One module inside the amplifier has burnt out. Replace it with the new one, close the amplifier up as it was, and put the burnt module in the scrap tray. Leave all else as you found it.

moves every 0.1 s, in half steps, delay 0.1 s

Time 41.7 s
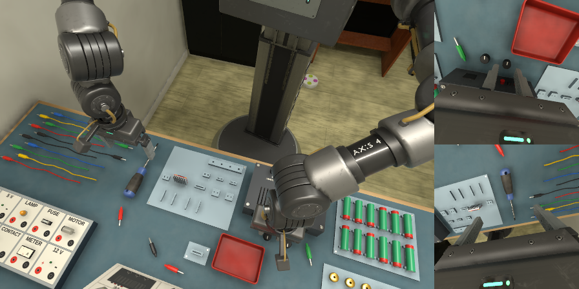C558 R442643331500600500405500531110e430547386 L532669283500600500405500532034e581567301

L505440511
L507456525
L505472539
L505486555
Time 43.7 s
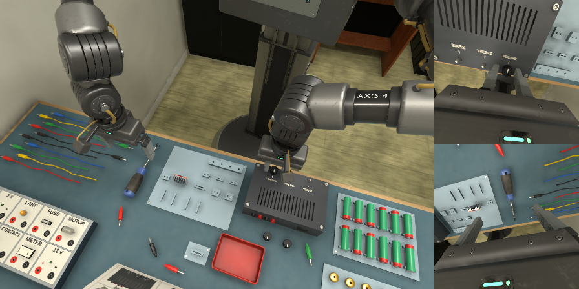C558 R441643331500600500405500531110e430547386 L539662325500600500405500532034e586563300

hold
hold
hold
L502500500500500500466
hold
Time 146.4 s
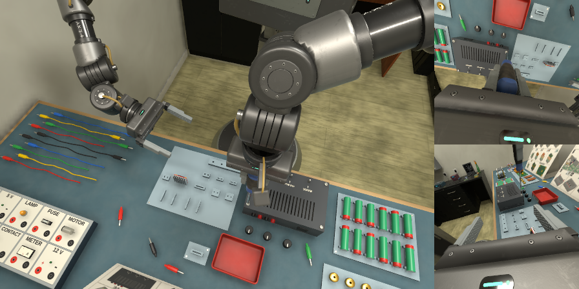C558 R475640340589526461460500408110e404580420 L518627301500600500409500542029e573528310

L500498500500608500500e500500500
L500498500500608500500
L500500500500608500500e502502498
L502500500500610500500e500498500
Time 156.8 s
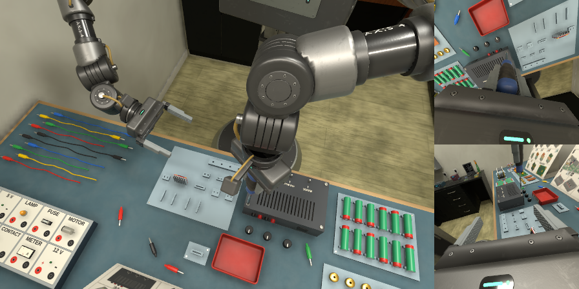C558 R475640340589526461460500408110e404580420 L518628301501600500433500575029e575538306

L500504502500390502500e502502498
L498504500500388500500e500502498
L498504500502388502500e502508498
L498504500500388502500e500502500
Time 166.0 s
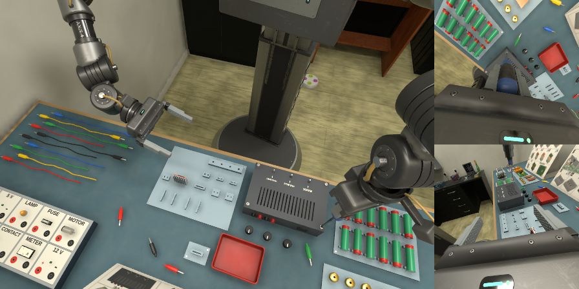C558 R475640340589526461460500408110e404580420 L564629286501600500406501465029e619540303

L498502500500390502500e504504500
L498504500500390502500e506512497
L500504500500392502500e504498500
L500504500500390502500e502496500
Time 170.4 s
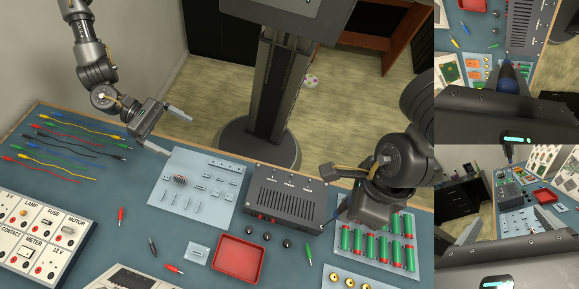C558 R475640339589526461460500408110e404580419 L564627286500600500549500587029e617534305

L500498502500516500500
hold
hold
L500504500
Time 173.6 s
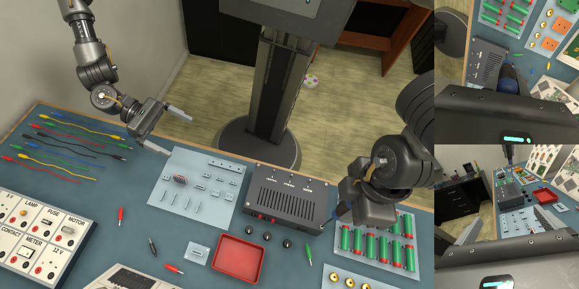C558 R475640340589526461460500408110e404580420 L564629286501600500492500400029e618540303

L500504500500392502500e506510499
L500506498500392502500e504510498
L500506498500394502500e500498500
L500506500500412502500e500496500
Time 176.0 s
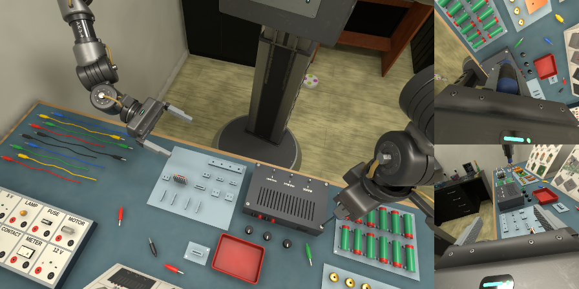C558 R475640340589526461460500408110e404580419 L564627287500600500409500459029e617533305

L500500500502608500500e498494502
L500498500500608500500e500498500
L500498500500608500500e502504498
L500500500500610500500
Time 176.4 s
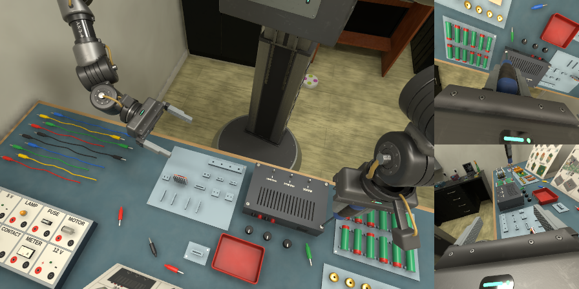C558 R475640340589526461460500408110e404580420 L564627286500600500405500531029e617533305

L500502500500610500500
L500500500500608500500e502504500
L500498500500608500500e504504498
L500498500500606500500e502498500
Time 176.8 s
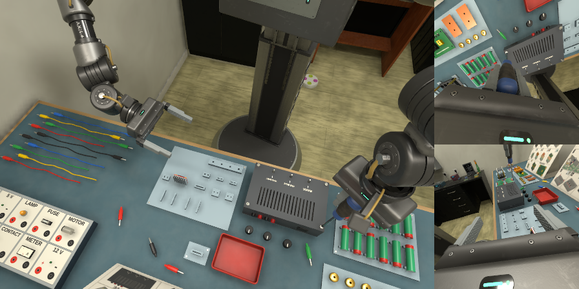C558 R475640340589526461460500408110e404580420 L564627286500600500451500587029e617534305

L500498500500610500500e498488504
L502500502500610500500e498494502
L502498502500606500500e500496502
L500498500500588500500e502502498
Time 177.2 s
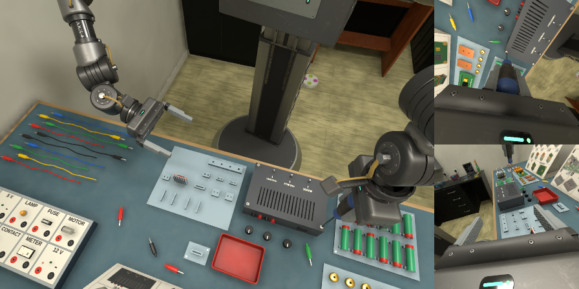C558 R475640340589526461460500408110e404580420 L564627286500600500522500597029e617533305

L500500500502566500500e504512497
L500500500502536500500e504514497
L502500502500514500500
L500498500
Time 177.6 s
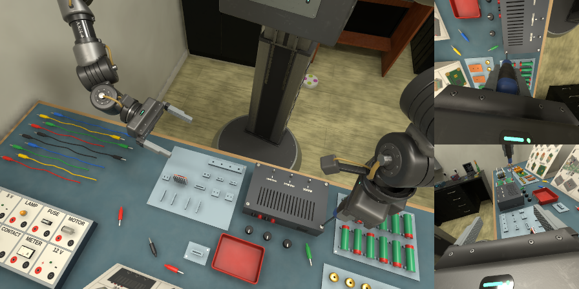C558 R475640340589526461460500408110e404580419 L564627286500600501558500581029e618534305

hold
hold
L500504502
L500508500
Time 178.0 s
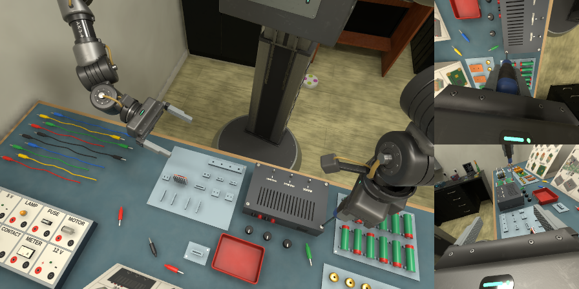C558 R475640340589526461460500408110e404580420 L564627286500600500558500581029e618535305

L498510502
L498508502
hold
L500504500502498502500
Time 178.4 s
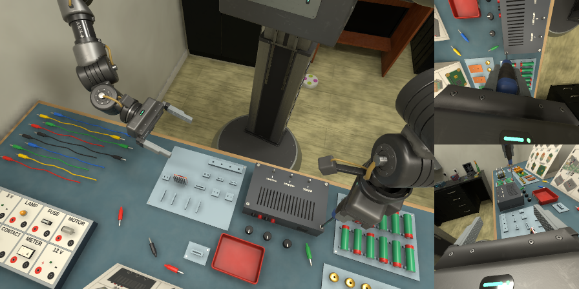C558 R475640340589526461460500408110e404580420 L564629287501600500558500581029e617535304

L500504500502480502500
L500504500502458502500
L500504500500428500500
L500504500502406500500
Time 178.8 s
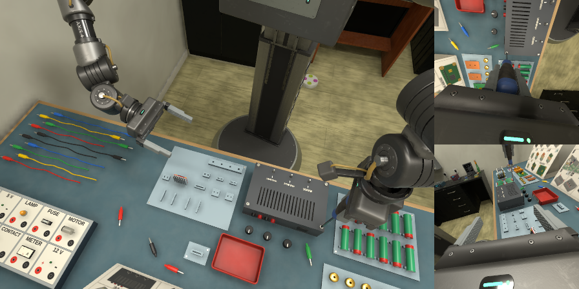C558 R475640340589526461460500408110e404580420 L564629286500600500542500591029e618536304

L500504500502392502500
L500504500500390502500e506512497
L500504500500390502500e504510498
L500504500500390502500e504512498
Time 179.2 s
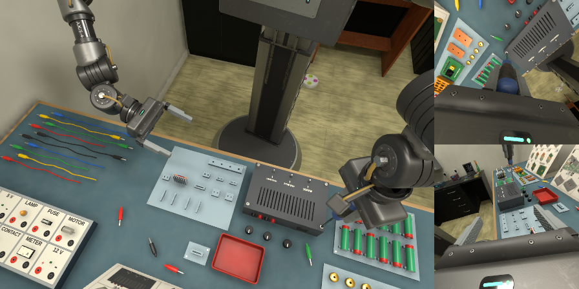C558 R475639340589526461460500408110e404580420 L564628286500600500473500596029e619539303

L500504498502390502500e504510498
L500504498502390502500e500498500
L500504500502390502500e500498500
L500504502500390500500e502506500
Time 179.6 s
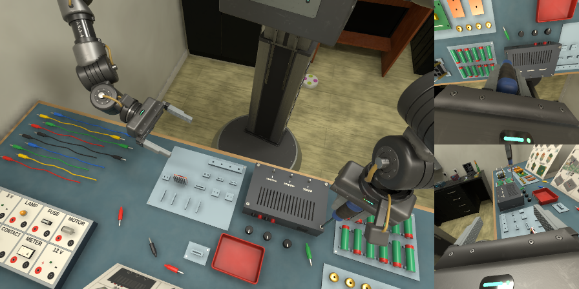C558 R475640340589526461460500408110e404580420 L564628286500600500415500553029e619539303

L498504500500390500500e502512498
L498504500502390502500e500500500
L500504500500390502500e500496500
L500506500500390502500e502502500
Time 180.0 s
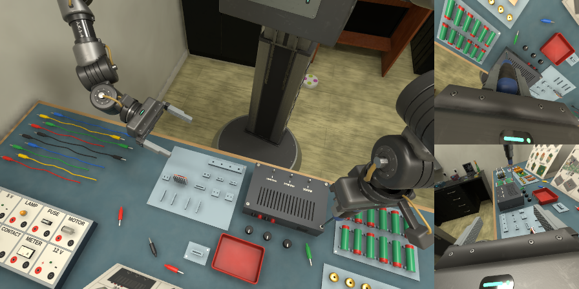C558 R475639340589526461460500408110e404580420 L564628286501600500402501482029e618539303

L500506500500390502500
L500506500502390502500e504512498
L500506500502390502500e500498500
L498504500502388502500e500498500
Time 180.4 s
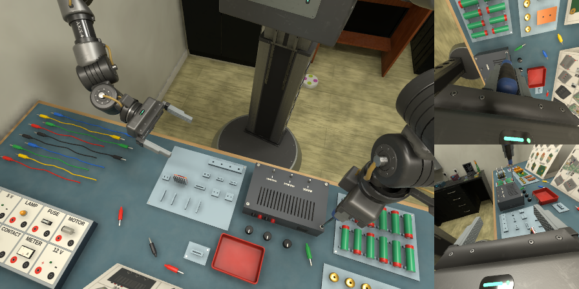C558 R475640340589526461460500408110e404580420 L564628286501600500440500420029e619540303

L498504500500390502500e502506498
L498504500500392502500e504514498
L500504498500392502500e502500500
L500504498500390502500e502496502
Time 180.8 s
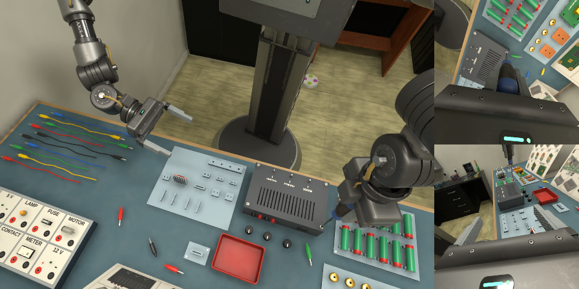C558 R475640340589526461460500408110e404580420 L564628287501600500509500400029e618540303

L500506498500390502500e504502500
L500506498500392502500e504512498
L500506498500408502500
L500504498500432502500
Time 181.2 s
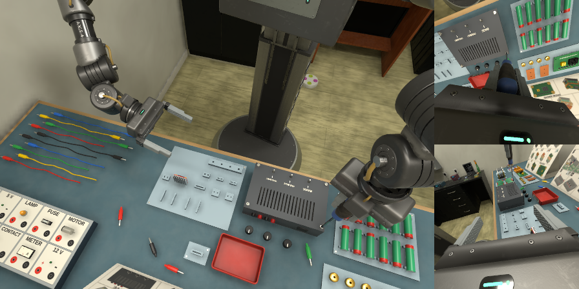C558 R475640340589526461460500408110e404580420 L564628286501600500567499426029e618540303

L500500500500462502500
L500496500500484502500
L500492500
L498488500500502502500e498480504
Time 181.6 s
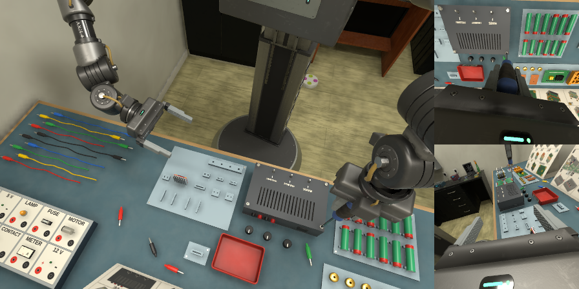C558 R475640339589526461460500408110e404580420 L564628286500600500587500450029e619541303

L498490500500520500500e493472505
L500494500500544500500e491476505
L500500500500572500500e496486503
L500500500500594500500e496488503
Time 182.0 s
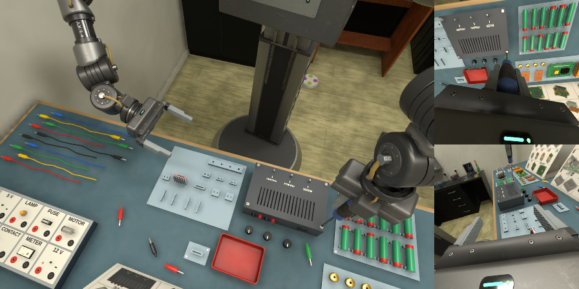C558 R475640340589526461460500408110e404580419 L564627286500600500576500434029e618537304

L500500500500604500500e498496502
L500498500500606500500
L500500502498608500500
L500500502498610500500
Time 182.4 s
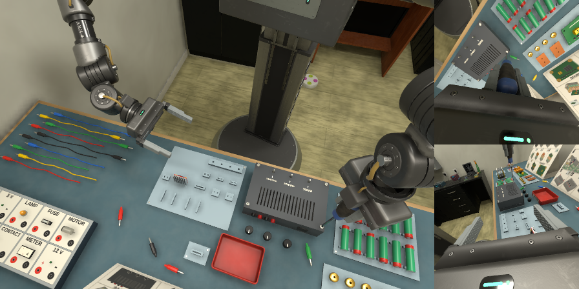C558 R475640340589526461460500408110e404580420 L564627286500600500515500401029e618536304

L500500502500608500500e494486503
L500498500500608500500e492482503
L498496500500608500500e498494502
L500498500500608500500e502506498
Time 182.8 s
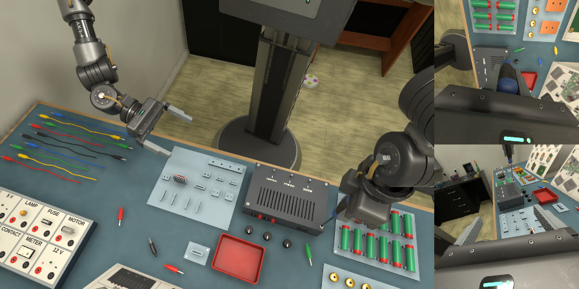C558 R475640339589526461460500408110e404580420 L564627286500600500444500417029e617533305

L502500500500608500500e502504500
L502500500500608500500e498492502
L502500502500608500500e500498500
L500498502500608500500e504506498
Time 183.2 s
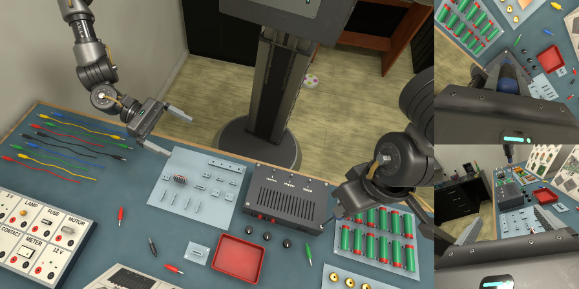C558 R475640339589526461460500408110e404580420 L564627286500600500405500468029e617533305

L502500500500608500500e504502500
L500500500500608500500e498494502
L500498500500608500500e500498500
L500498502500608500500e504506498
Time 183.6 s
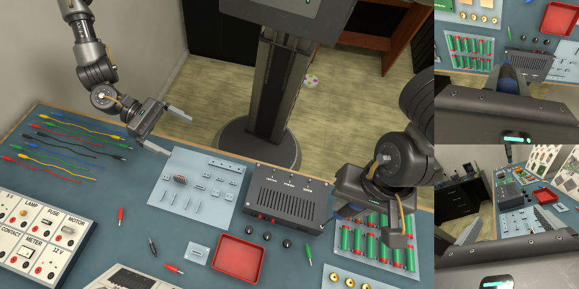C558 R475640339589526461460500408110e404580420 L564627286500600500412500548029e617533305

L500500502500608500500e504502500
L500500500500610500500e498492502
L500498500500608500500e500498500
L500498500500610500500e504506498
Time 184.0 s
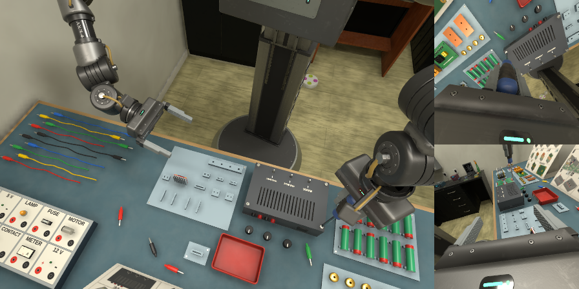C558 R475640339589526461460500408110e404580420 L564627286500600500468500595029e617533305

L500500500500608500500e502504500
L500500500500606500500e498492502
L500500500500588500500e496490503
L500498502500564500500e500498500
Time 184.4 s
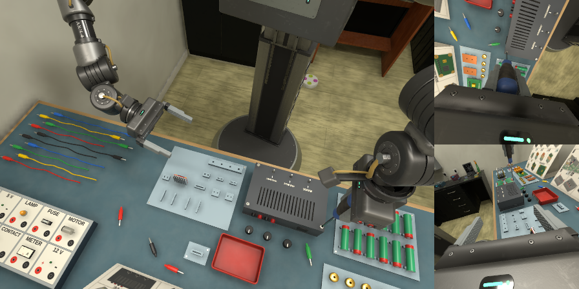C558 R475640339589526461460500408110e404580420 L564627286500600500539500592029e617533305

L500500502502536500500e502506498
L500498500
L502500500500502500500
hold
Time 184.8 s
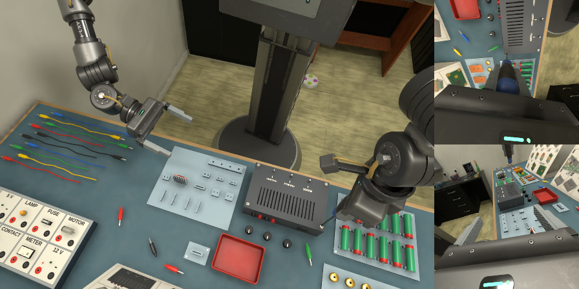C558 R475640340589526461460500408110e404580420 L564627287500600501558500581029e617533305

hold
L500504500
L500508498
L500510498
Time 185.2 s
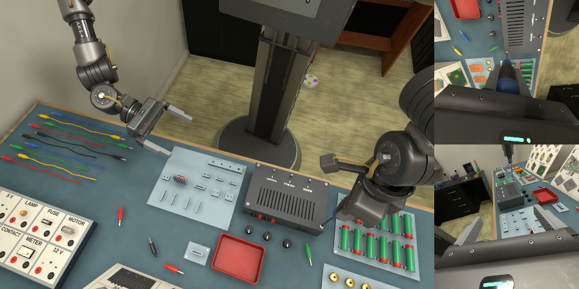C558 R475640340589526461460500408110e404580420 L564627287500600500558500581029e617533305

L500506498
L498504500
L500504500500498500500
L500504500500480500500
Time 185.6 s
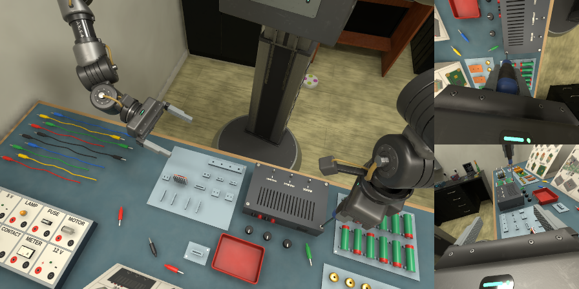C558 R475640340589526461460500408110e404580419 L564628286500600500558500581029e617534304

L502504500500458502500
L500502500500428502500
L500502500500406500500
L500502502500394500500
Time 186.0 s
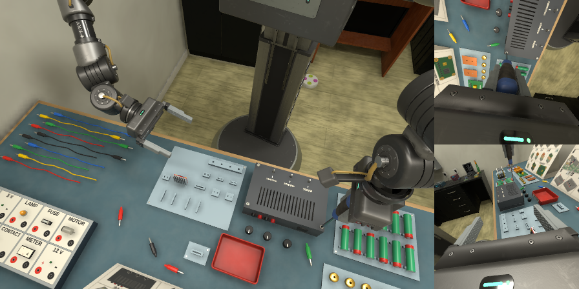C558 R475640340589526461460500408110e404580419 L564628286500600500527500596029e618535304

L500502502500392500500e506510499
L500502500500390502500e506510499
L500504500500390502500e504512498
L500504500500390502500e506514497
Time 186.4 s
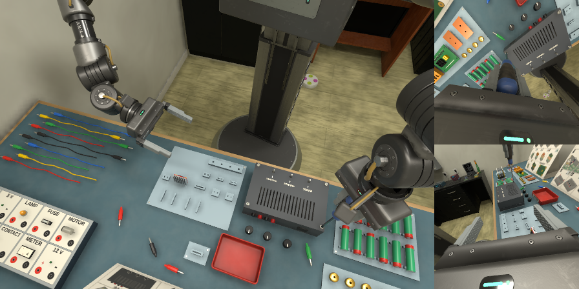C558 R475640340589526461460500408110e404580420 L564628286500600500456500590029e618538304

L500504500500390500500
L500504498502392500500e504510498
L500504498500390502500e500498502
L500504500500390502500e500496502
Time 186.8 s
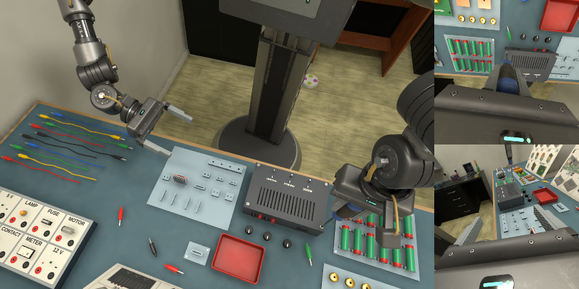C558 R475640340589526461460500408110e404580420 L564628286500600500407500536029e619540303

L498504502500392500500
L498504500500390500500
L500504500500390502500e500498500
L500504500500392502500e502494502
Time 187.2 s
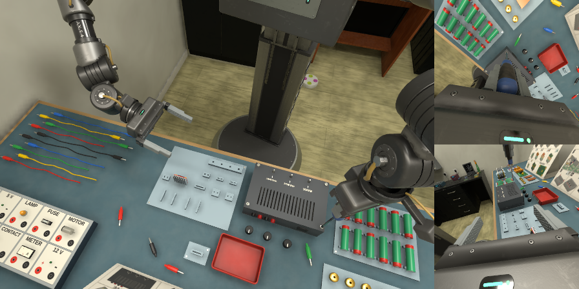C558 R475640340589526461460500408110e404580420 L564628286501600500407501463029e619540303

L500504500500390502500e502500500
L498504500500392500500e502512498
L500504498500392502500e502502500
L500504500500390502500e500496502
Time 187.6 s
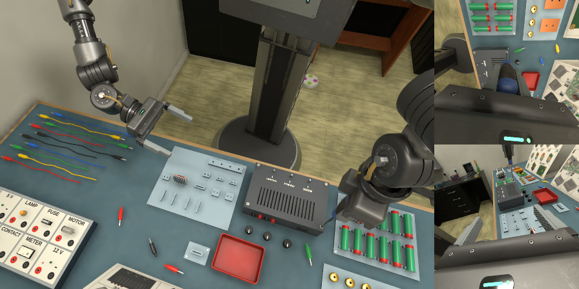C558 R475640340589526461460500408110e404580420 L564628286501600500455500411029e619539303

L500504500500388502500e502498500
L500504500500390500500e502508498
L500504500500392502500e502508498
L500504500500390502500e500496500
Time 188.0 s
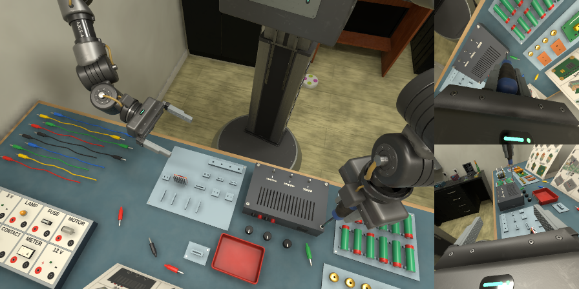C558 R475640340589526461460500408110e404580420 L564628287500600500528500404029e619539303

L500504500500394502500e500496500
L500502500500412500500
L500502500500434500500
L500498498502462500500
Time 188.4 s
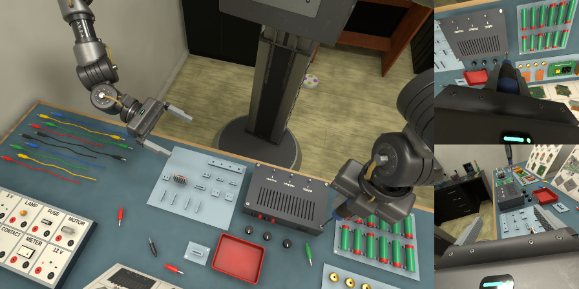C558 R475640340589526461460500408110e404580419 L564628287500600499581499441029e619539303

L500494498
L500490500
L500488500498504502500
L500492500498520500500
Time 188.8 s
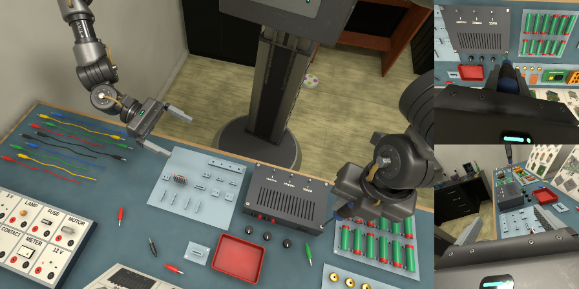C558 R475640339589526461460500408110e404580419 L564627286500600500587500450029e619539303

L500496500500544500500
L500500500500572500500e496488503
L498500500500594500500e496486503
L498498502500604500500e494486503
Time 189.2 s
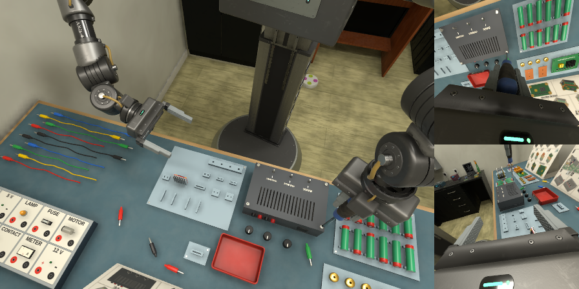C558 R475640339589526461460500408110e404580420 L564627286500600500564500423029e619538304

L500498502500606500500e496488503
L500500502500608500500e498494502
L500500500500608500500
L500500500500608500500
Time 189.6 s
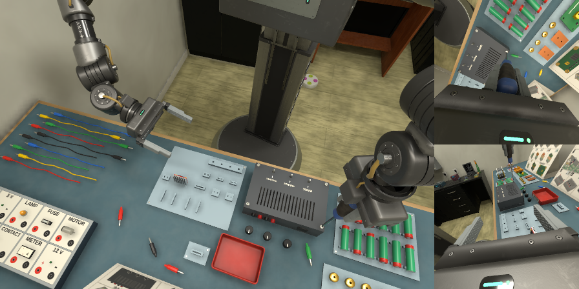C558 R475640340589526461460500408110e404580420 L564627286500600500506500400029e618536304

L500500500500610500500
L500498500500608500500
L500498500500608500500e494484503
L500498500500608500500e493482505
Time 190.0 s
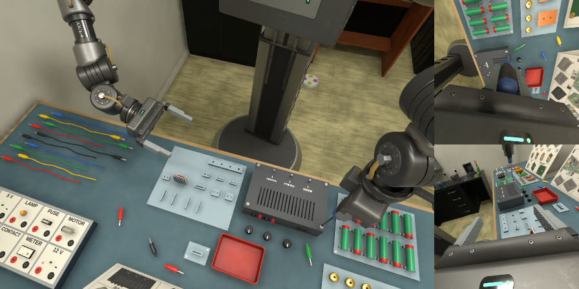C558 R475640340589526461460500408110e404580420 L564627286500600500437500423029e618535305

L500500502498608500500e500498500
L500500502500608500500e504508498
L502500502500610500500e502500500
L502500500500610500500
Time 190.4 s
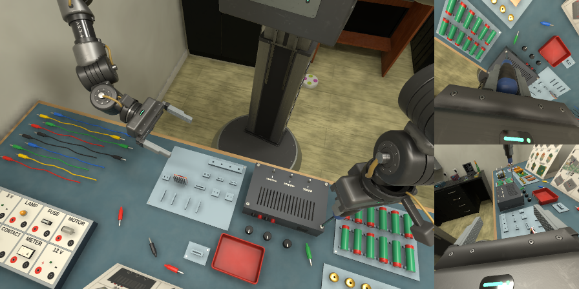C558 R475640340589526461460500408110e404580420 L564627286500600500400500494029e617534305

L500498500500610500500e504502500
L500498502500608500500
L502498502500608500500
L502500500500608500500
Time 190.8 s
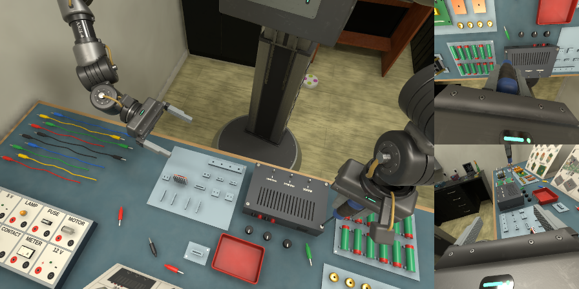C558 R475640340589526461460500408110e404580420 L564627287500600500417500556029e617534305

L500500500500608500500e502504498
L500500500500608500500e502506498
L500498500500608500500e500498500
L500498500500608500500
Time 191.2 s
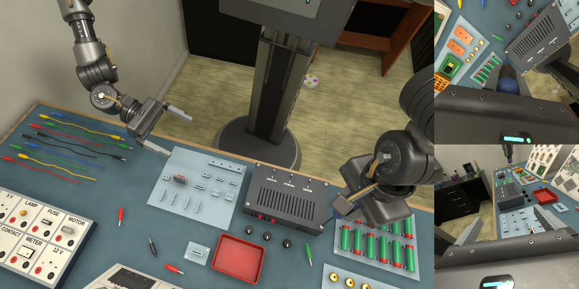C558 R475640340589526461460500408110e404580420 L564627287500600500485500599029e618534305

L500498502500606500500
L502500502500588500500
L500500500500564500500
L500498498500538500500
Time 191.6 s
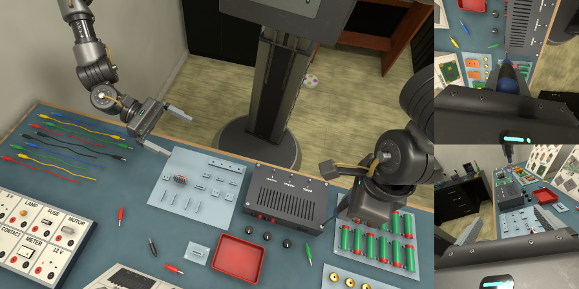C558 R475640340589526461460500408110e404580420 L564627287500600500549500587029e617532305

hold
hold
hold
L500504502
L500508500
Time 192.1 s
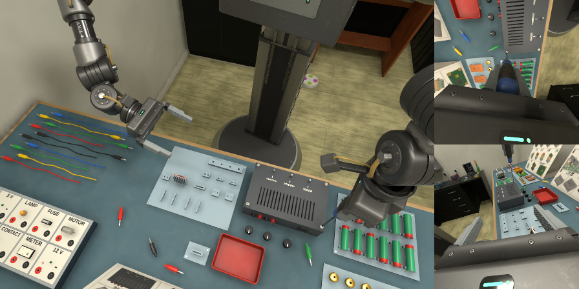C558 R475640340589526461460500408110e404580420 L564627286500600500558500581029e617532305

L500510500e503516494
L500508500e505520495
L500506502e505520495
L500504500500498500500e504516497
